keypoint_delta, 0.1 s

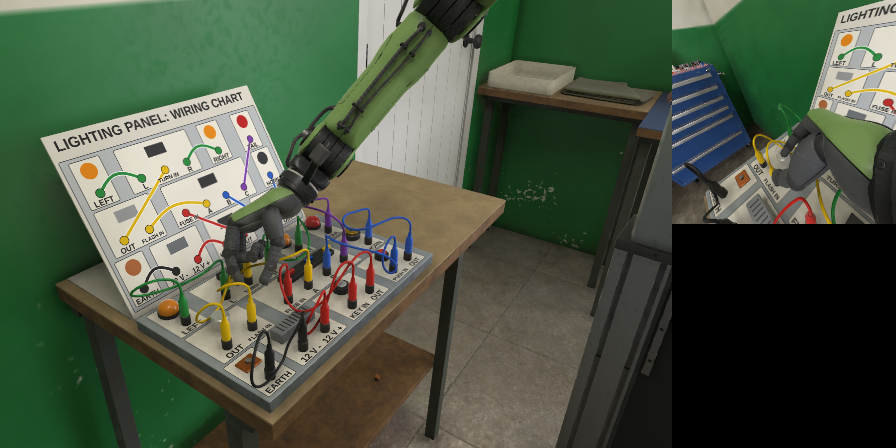R -118 417 626, 0 74 -67, -100 4 4, 11, tips 15 29 124, 15 66 125, 6 44 74, -10 40 66. Camera 1332, 0 47 88, 100 -1 0

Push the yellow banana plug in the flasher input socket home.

R503514495488501502497500503t500500500i500500500m500501499r500500499
